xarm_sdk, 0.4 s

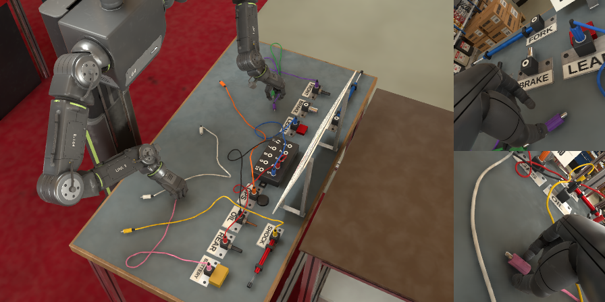R 299 -171 12, 0 0 -100, 99 11 0, 11, tips 13 22 105, 13 56 106, 5 36 62, -9 33 56, -18 33 50. L 423 338 52, 0 0 -100, -89 -47 0, 13, tips 13 -22 105, 13 -57 105, 5 -37 62, -9 -34 55, -17 -33 50. Base. Camera 900 -897 1381, -31 55 -78, 89 46 -3
right.set_servo_cartesian([299.0, -171.0, 12.4, 179.8, 0.1, 96.4])
right.set_gripper_position(119)
right.move_thumb(12.6, 22.3, 104.6)
right.move_index(12.9, 56.2, 105.5)
right.move_middle(4.9, 36.2, 62.1)
right.move_ring(-8.6, 33.5, 55.8)
right.move_little(-17.9, 32.7, 49.8)
left.set_servo_cartesian([423.2, 337.5, 51.8, 180.0, 0.3, -62.3])
left.set_gripper_position(132)
left.move_thumb(13.1, -21.5, 104.6)
left.move_index(12.9, -56.6, 105.3)
left.move_middle(4.8, -36.7, 62.4)
left.move_ring(-8.7, -34.0, 55.5)
left.move_little(-17.4, -32.7, 49.6)
base.move(0.0, 0.0, 0.0)

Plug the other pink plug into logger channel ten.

right.set_servo_cartesian([298.3, -171.4, 9.4, 180.0, 0.1, 96.4])
right.set_gripper_position(30)
right.move_thumb(12.5, 28.4, 104.7)
right.move_index(13.2, 49.4, 105.7)
right.move_middle(4.7, 36.4, 61.6)
right.move_ring(-8.7, 33.4, 55.9)
right.move_little(-17.4, 32.8, 49.1)
left.set_servo_cartesian([423.3, 337.4, 51.7, 180.0, 0.3, -62.3])
left.set_gripper_position(134)
left.move_thumb(12.9, -21.3, 104.2)
left.move_index(12.2, -57.0, 105.3)
left.move_middle(4.7, -36.8, 61.8)
left.move_ring(-8.8, -34.5, 55.1)
left.move_little(-17.7, -33.1, 49.3)
base.move(-0.1, -0.1, 0.0)
